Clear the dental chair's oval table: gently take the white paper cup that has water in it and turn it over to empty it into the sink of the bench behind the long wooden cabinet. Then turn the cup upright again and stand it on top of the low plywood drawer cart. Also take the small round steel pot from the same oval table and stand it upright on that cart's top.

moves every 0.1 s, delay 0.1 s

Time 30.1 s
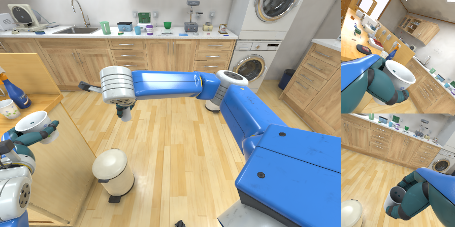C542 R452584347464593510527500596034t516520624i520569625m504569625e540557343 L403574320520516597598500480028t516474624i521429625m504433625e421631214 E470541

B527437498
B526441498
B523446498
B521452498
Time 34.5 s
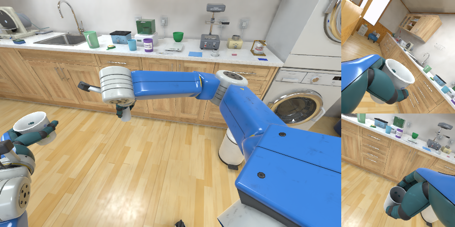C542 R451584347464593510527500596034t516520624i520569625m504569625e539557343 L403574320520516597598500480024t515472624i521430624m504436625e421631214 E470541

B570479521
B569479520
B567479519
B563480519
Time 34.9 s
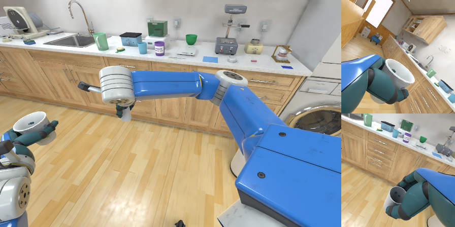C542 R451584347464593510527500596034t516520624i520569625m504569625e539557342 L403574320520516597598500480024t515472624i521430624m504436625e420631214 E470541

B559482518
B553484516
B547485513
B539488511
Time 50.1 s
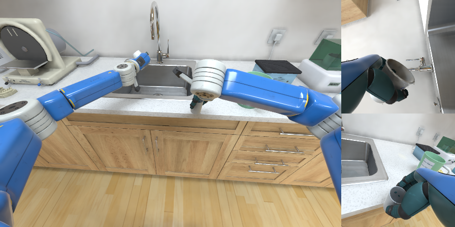C543 R521583353475593528573500568034t516520625i521570626m504570626e593557303 L455573429466535588423544453023t515471624i522430625m504437625e404562307 E502542

L501499498501502515500
L501498498500501509500
L500499499
L500498499
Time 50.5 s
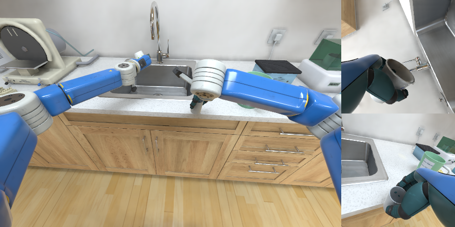C543 R521583353475593528573500568034t516520625i521570626m504570626e593557303 L455573428462526589415527455023t515471624i522430625m504437625e404558308 E502542

hold
hold
L500498499501500500500
hold
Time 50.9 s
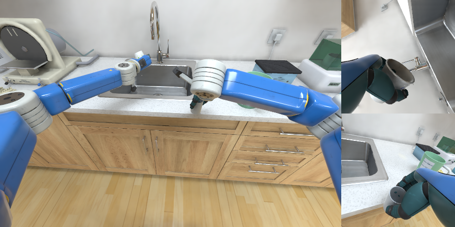C543 R521583353475593528573500568034t516520625i521570626m504570626e593557303 L455573428462526588415527455023t515471624i522430625m504437625e404557308 E502542

hold
hold
hold
hold
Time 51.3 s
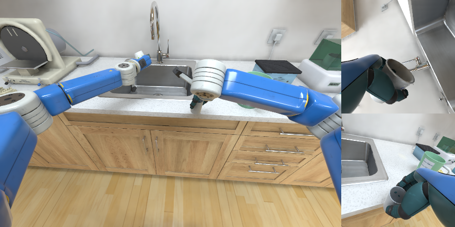C543 R521583353475593528573500568034t516520625i521570626m504570626e593557303 L455573428462526589415527455023t515471624i522430625m504437625e404558308 E502542

hold
L500498498500500495500
L500497498499499489500e501506500
L500497499499498484500
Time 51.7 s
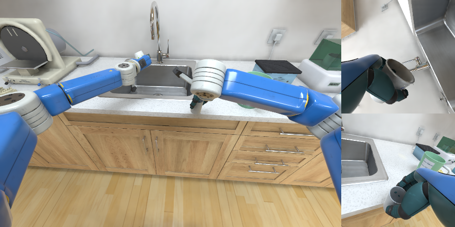C543 R521583353475593528573500568034t516520625i521570626m504570626e593557303 L455573428462526589415528455023t515471624i522430625m504437625e404558308 E502542

L499497499499498481500
L499498499499498480500
L499497499499498479500
L500497499499498479500
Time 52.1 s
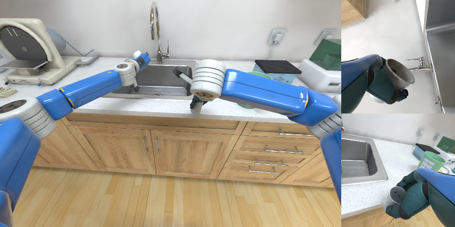C543 R521584353475593528573500568034t516520625i521570626m504570626e593557303 L454573428467536587425546453023t515471624i522430625m504437625e403563307 E502542

L499497499499497479500e504514499
L499498499499497480500
L499497498499498480500
L499498497499498480500
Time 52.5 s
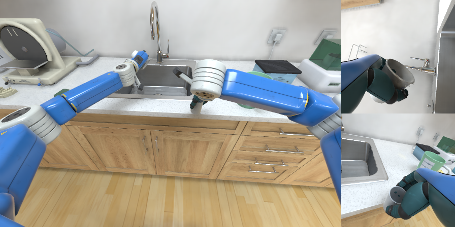C543 R521583353475593528573500568034t516520625i521570626m504570626e593557303 L455573428477546585444566449023t515471624i522430625m504437625e405570306 E502542

L499497497499498479500
L500497495499497479500
L499498494499498480500
Rt502510498i499492498m500496499 L500498492499498480500
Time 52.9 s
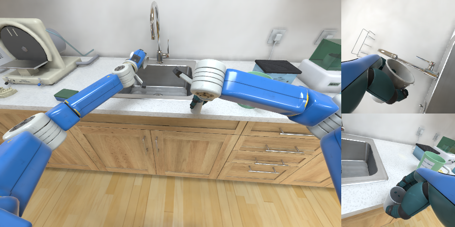C543 R521583353475593528573500568034t516520625i521570626m504570626e593557303 L455573428487552584463576447023t515471624i522430625m504437625e406575305 E502542

L499498491499498480500
L500498490499497479500
L500498489499497479500
L500498489499497479500e504516494
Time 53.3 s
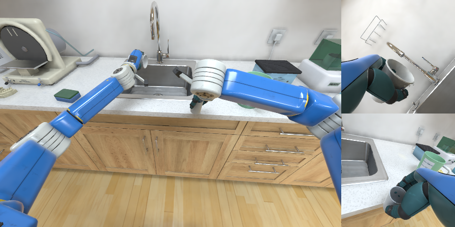C543 R521583353475593528573500568034t517520625i521569626m504569626e593557303 L455573425499555583487582445023t515471624i522430625m504437625e407582302 E502542

L500498488499498480500e504516494
L500498487499498480500e505517493
L501499486499498479500e506520491
L502499483498498479500
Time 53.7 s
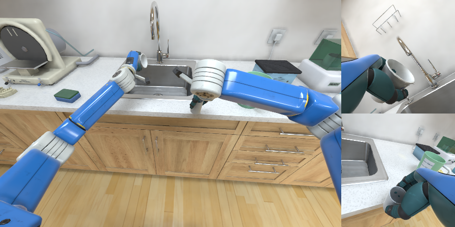C543 R521583353475593528573500568034t517520625i521569626m504569626e593557303 L455573421512555583511582444023t515471624i522430625m504437625e408589300 E502542

Rt500511498i499493498 L502499479498498480500
L503499474498499480500
L503499469497500480500
L503499465497501479500
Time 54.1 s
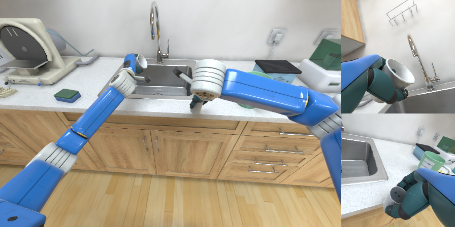C543 R521583353475593528573500568034t517520625i520569625m504569626e593557303 L457573413525552582534574442023t515471624i522430625m504437625e409597295 E502542

L503499462496501480500e499522480
L504500459496501479500e500523478
L505499458496501480500e502522477
L505500458496501480500e505523476
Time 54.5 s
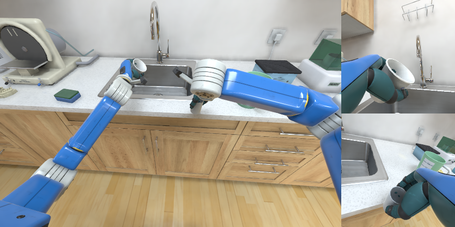C543 R521583353475593528573500568034t517520625i520569625m504569626e593557303 L459573399539547579552559439023t515471624i522430625m504437625e409606287 E502542

L505499458496501480500e507523476
Rt499511498i500493499 L506501458496501479500e508523475
L505500458496501480500
L505500458496501480500
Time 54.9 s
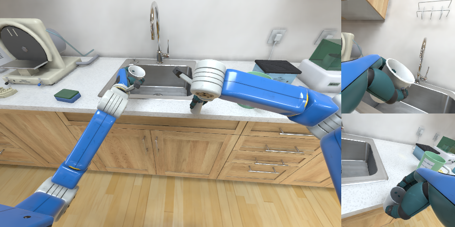C543 R521583353475593528573500568034t516520624i520569625m504569626e593557303 L461573383552539576565540435023t515471624i522430625m504437625e411615277 E502542

L505500458496501480500
L506501458496501480500e515521471
L506501459497501480500e515519470
L505500462497501481500e515516471
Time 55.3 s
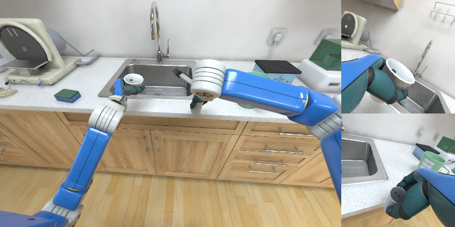C543 R521583353475593528573500568034t515520624i520569626m504569626e593557303 L463574368562527574572518433023t515471624i522430625m504437625e416624266 E502542

L504500469497501485500
L502499480498501491500
hold
L500499498500500499500
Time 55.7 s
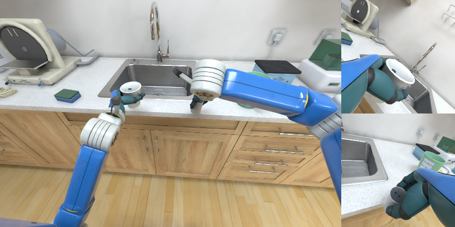C543 R521583353475593528573500568034t515520624i520569626m504569626e593557303 L465574356567516572573500432023t515471624i522430625m504437625e421629257 E502542

hold
hold
B497502496
B487507486
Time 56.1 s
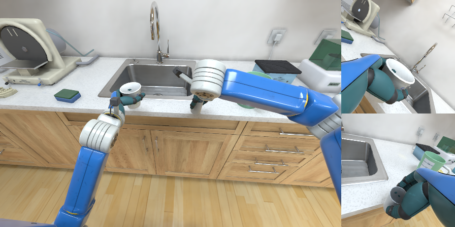C543 R521584353475593528573500568034t515520624i520569626m504569626e593557303 L465574355567515572573500432023t515471624i522430625m504437625e422629256 E502542

B473515473
B460522461
B453527452
B450529449
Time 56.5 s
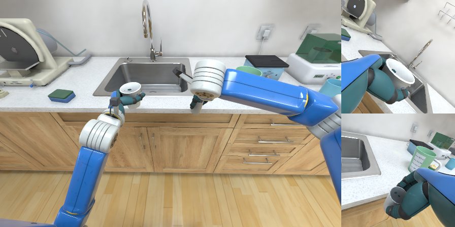C543 R520584352474593527573501568034t515520624i520569626m504570626e592556302 L465574355567516572573500432023t515471624i522430625m504437625e420629255 E502542

B452528451
B460523459
B471516470
B485508484
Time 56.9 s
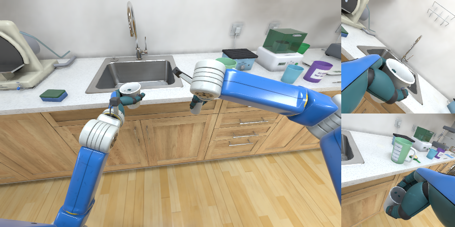C543 R521583353475593528573499568034t515520624i520569626m504570626e594557304 L465573356567515572573500432023t515471624i522430625m504437625e422629258 E502542

B496501490
B500498483
B499497469
B499496455
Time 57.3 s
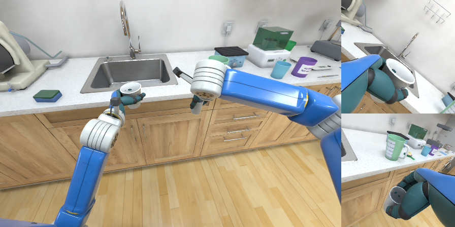C543 R521584353475593528574500568034t515520624i520569626m504570626e595557303 L466574355567515572573499432023t515471624i522430625m504437625e423629256 E502542

B498495443
B497495433
B497495426
B497495424
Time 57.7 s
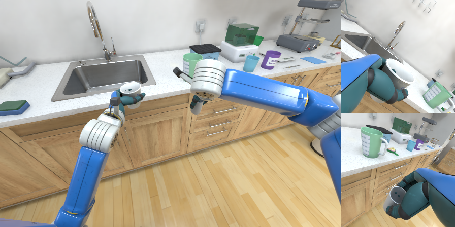C543 R521583353475593528573500568034t515520624i520569626m504570626e594557303 L465574355567515572573500432023t515471624i522430625m504437625e422629256 E502542

B497494423
B497494426
B497494432
B498495441
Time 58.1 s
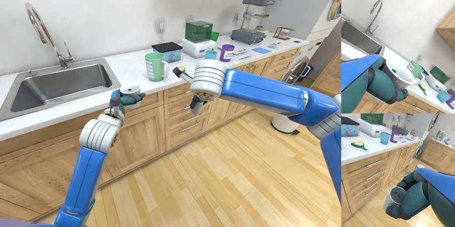C543 R521583353474593528573500568034t515520624i520569626m504570626e593557303 L465574355567515572573500432023t515471624i522430625m504437625e422629256 E502542

B498496451
Rt501510498m501496498 B499498465
B499499480
B501499490
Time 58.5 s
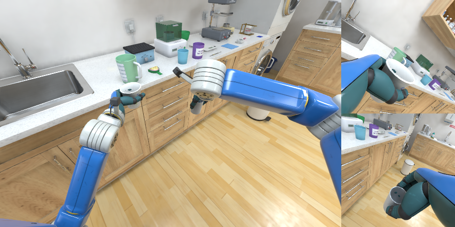C543 R521584353474593528573500568034t515520624i520569626m504570626e593557303 L465574355567516572573500432023t515471624i522430625m504437625e421629256 E502542

B507496488
B517492476
B526487462
B534482450
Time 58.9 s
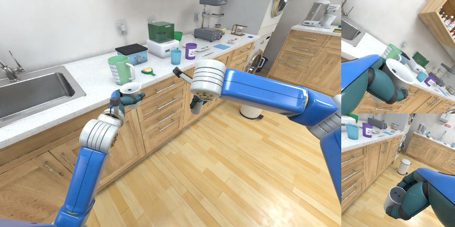C543 R521583353475593528573499568034t515520624i521569626m505569625e595557305 L466573356567515572573500432023t515471624i522430625m504437625e423629258 E502542

B541478440
B547476431
L503498499 B550474424
B551473421
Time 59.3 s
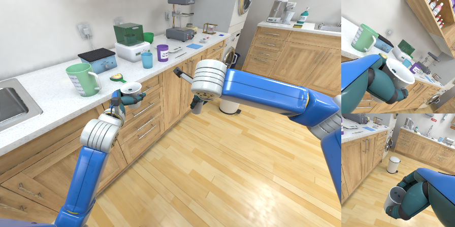C543 R522583353475593528574500568034t515520624i521569626m505569625e595557303 L466574356567515572573500432023t515471624i522430625m504437625e423629257 E502542

B552472420
B550473423
B547475429
B541478437
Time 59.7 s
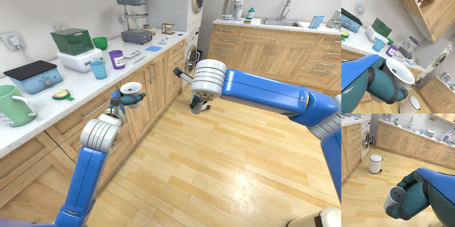C543 R521584353475593528573500568034t515520624i521569626m505569625e594557302 L466574355567515572573500432023t515471624i522430625m504437625e422629256 E502542

B535482447
B527486459
Rt502511498m500496499 B519491472
B509496486
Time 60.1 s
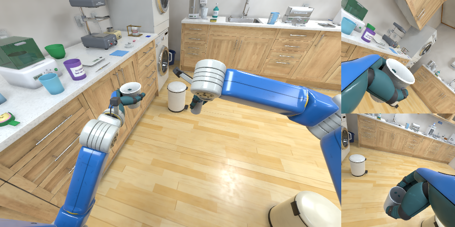C543 R521584353474593528573500568034t515520624i521569626m505569625e592557302 L465574355567516572573500432023t515471624i522430625m504437625e421629256 E502542

B505499495
B507499496
B513499493
B520498490
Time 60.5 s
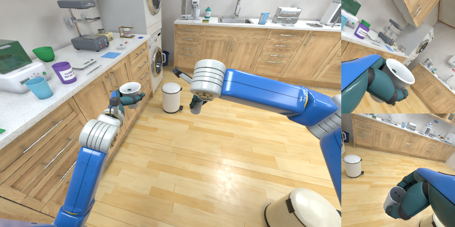C543 R521583353475593528573500568034t516520624i521569626m504569625e593557304 L465573355567515572573500432023t515471624i522430625m504437625e422629257 E502542

B527497487
B533496483
B539496479
B544496476
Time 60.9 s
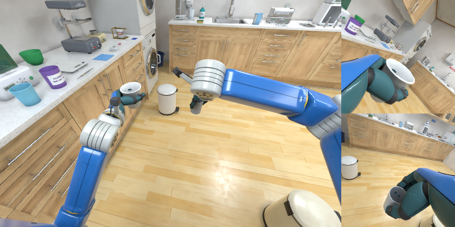C543 R521583353475593528574500568034t516520624i521569626m504569625e594557303 L465574356567515572573500432023t515471624i522430625m504437625e422629257 E502542

B550495474
B555494472
B560493469
B563493466
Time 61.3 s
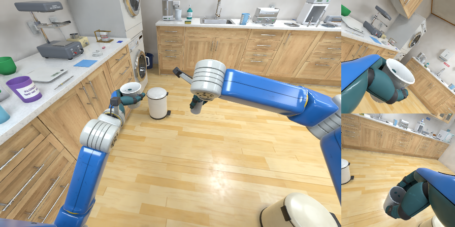C543 R521583353475593528573500568034t516520624i521569626m504569625e594557304 L466574356567515572573500432023t515471624i522430625m504437625e422629257 E502542

B566493464
B570492463
B573491462
B575491461
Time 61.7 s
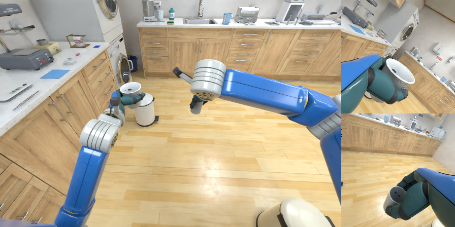C543 R521583353475593528573500568034t516520624i521569626m504569625e594557303 L465574355567515572573500432023t515471624i522430625m504437625e422629257 E502542

B575491460
Rt500511498 B577491459
B576490459
B576490459
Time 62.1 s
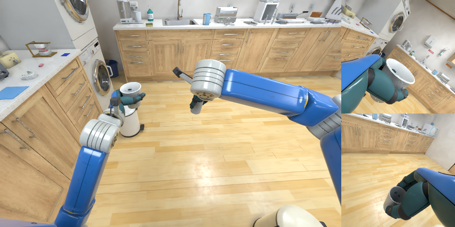C543 R521583353475593528573500568034t516520624i521569626m504569625e594557303 L465574355567515572573500432023t515471624i522430625m504437625e422629256 E502542

B577490459
B574492461
B572492462
B570492463
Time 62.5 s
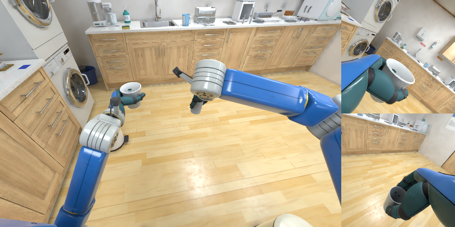C543 R521584353475593528573500568034t516520624i521569626m504569625e594557303 L465574355567516572573500432023t515471624i522430625m504437625e422629256 E502542

B567492464
B563493466
B560493468
B555494471
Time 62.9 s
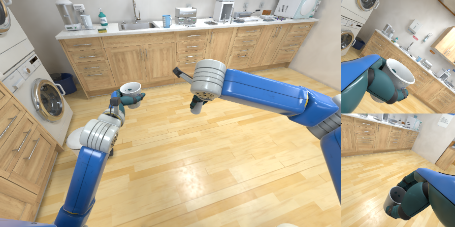C543 R521584353475593528573500568034t516520624i521569626m504569625e594557303 L465574355567515572573500432023t515471624i522430625m504437625e422629256 E502542

B550494474
B544495477
B539496479
B533497482
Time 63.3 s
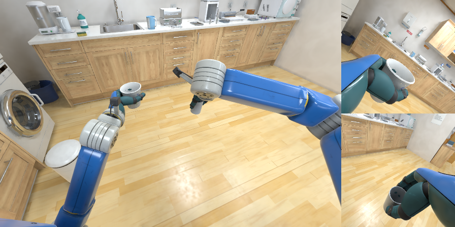C543 R521584353475593528573500568034t516520624i521569626m504569625e593557303 L465574355567516572573500432023t515471624i522430625m504437625e422629256 E502542

B528497485
B521498489
B514499492
B508499496
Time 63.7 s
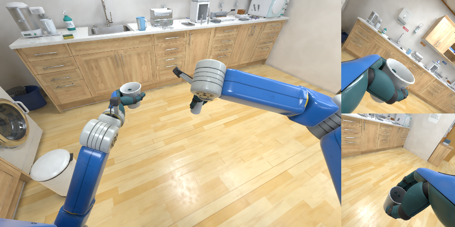C543 R521584353474593528573500568034t516520624i521569626m504569625e593557302 L465574355567516572573500432023t515471624i522430625m504437625e421629256 E502542

B504500498
B505500497
B510500493
B517500489
